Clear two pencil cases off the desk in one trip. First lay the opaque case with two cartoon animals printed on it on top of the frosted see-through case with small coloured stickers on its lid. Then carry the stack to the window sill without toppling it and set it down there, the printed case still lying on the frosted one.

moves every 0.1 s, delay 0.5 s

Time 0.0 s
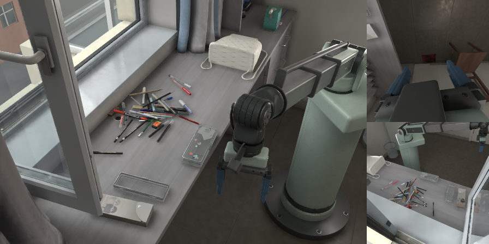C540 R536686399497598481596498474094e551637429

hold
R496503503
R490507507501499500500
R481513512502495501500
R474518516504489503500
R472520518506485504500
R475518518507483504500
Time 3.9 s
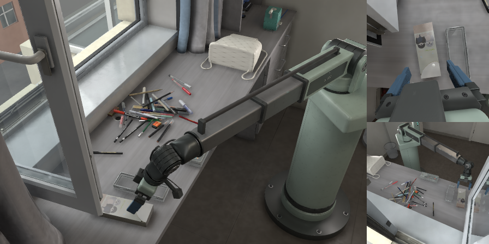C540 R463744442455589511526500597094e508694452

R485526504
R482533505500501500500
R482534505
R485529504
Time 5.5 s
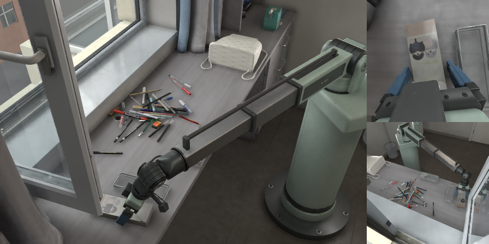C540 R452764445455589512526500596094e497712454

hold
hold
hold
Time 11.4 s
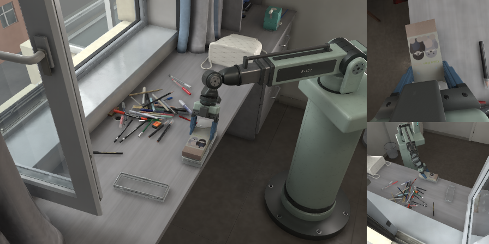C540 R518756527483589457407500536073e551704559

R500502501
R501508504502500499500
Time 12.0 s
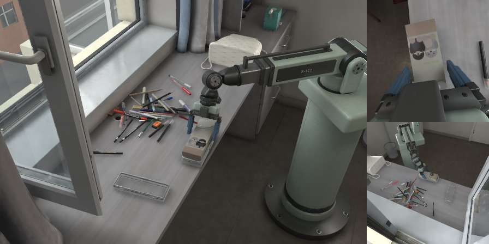C540 R518756527483589457407500536094e551705559

hold
hold
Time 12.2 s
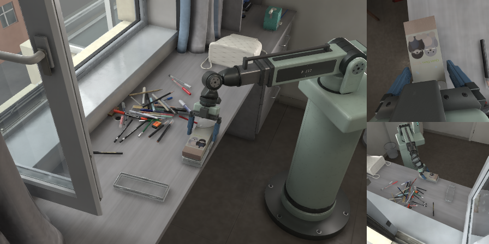C540 R518759528484590459407500536094e551706559

R500500500501500500472
hold
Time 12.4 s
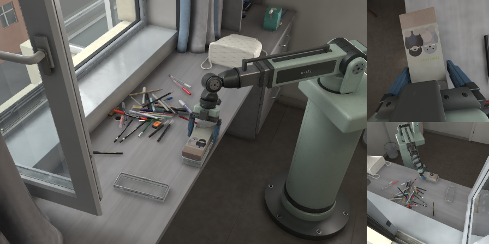C540 R519762530485591462407500536094e551708558

hold
hold
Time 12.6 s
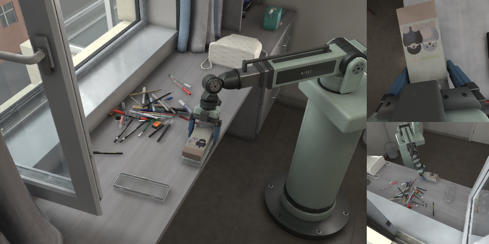C540 R519762530485591462407500536094e552709559

hold
hold
hold
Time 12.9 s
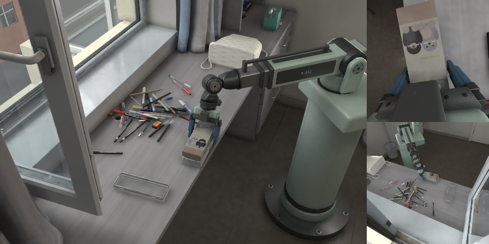C540 R519762530485592463407499536089e552709558

R500494500
R499486500
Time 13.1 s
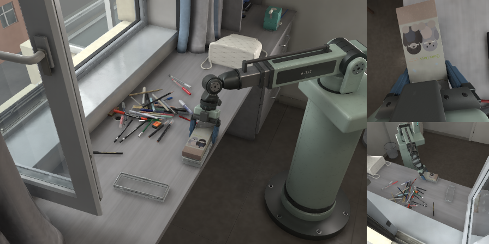C540 R519762530485592463407499536078e552709558

R496474502
R490463506
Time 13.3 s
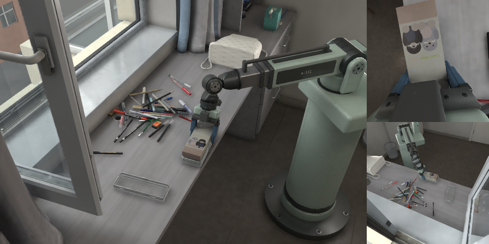C540 R519762530485592463407499536077e551709558

R479461514
R467468523499501500500
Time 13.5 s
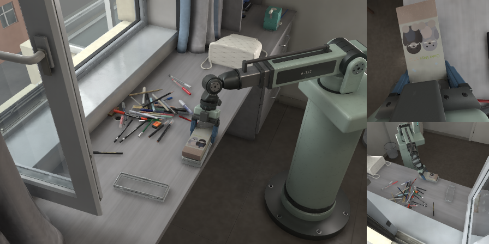C540 R519762530485592463407499536077e551708558

R458475529
R454480531500501500500
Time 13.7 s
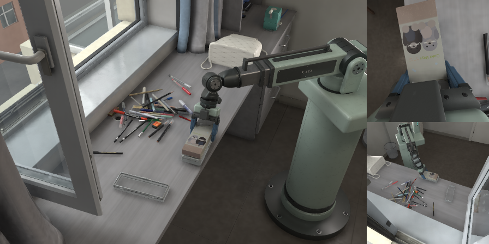C540 R518757530485592463407499536077e551704558

R453483531
R453484532500501500500
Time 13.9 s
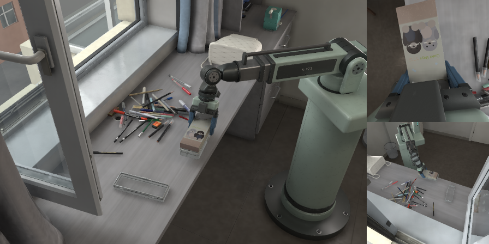C540 R515748533485592463407499536077e547697560

R453484532500501500500
R452484533500502500500
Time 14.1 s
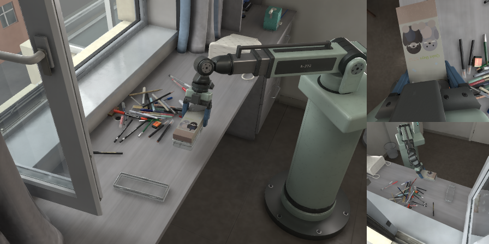C540 R506743539485592463407500537077e539693565

R452485532
R451485533
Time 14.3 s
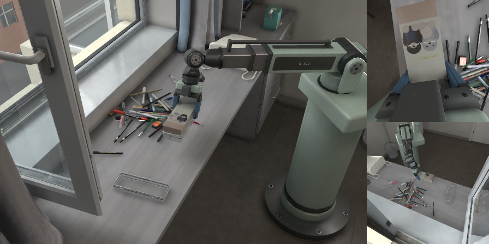C540 R497739545485592463407500538077e530689570

R451487533500501500500
R452488534
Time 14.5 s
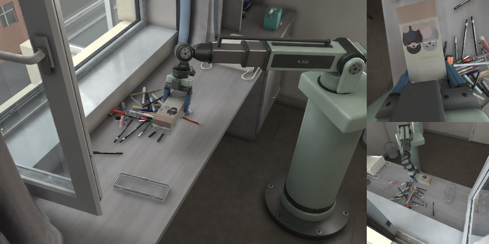C540 R487736552485592463408500538077e520686576

R452490533500502501500
R452492532
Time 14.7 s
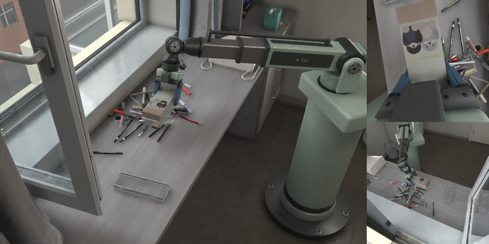C540 R475732560485592463408500539077e511684581

R451495533
R451497533500501500500
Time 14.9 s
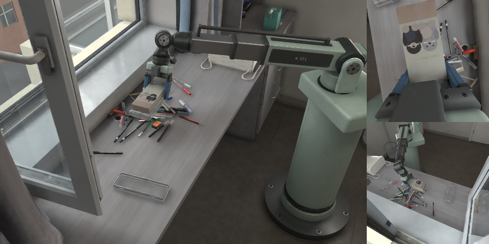C540 R467730565485592463408500540077e501681587

R451498534
R451499533500501500500
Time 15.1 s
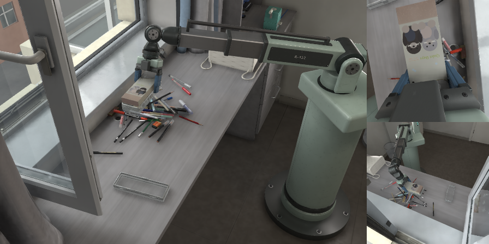C540 R457728572484592463409500540077e491679593

R451500534500501500500
R451502533
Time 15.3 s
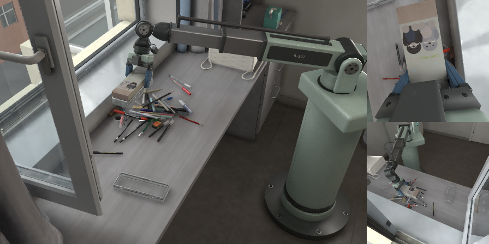C540 R447727579483592463409500541077e481678599

R455507531
R462515526
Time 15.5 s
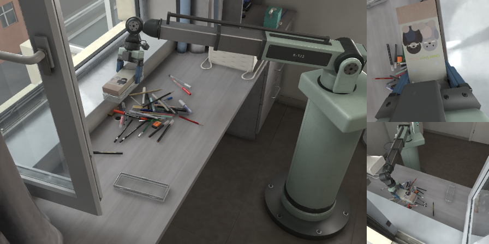C540 R437726585483592463409500542077e471677605

R476519517
R488519509
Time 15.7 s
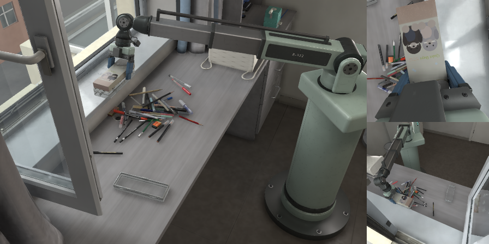C540 R424726594483592464409500542077e461677611

R497513502
R500507500
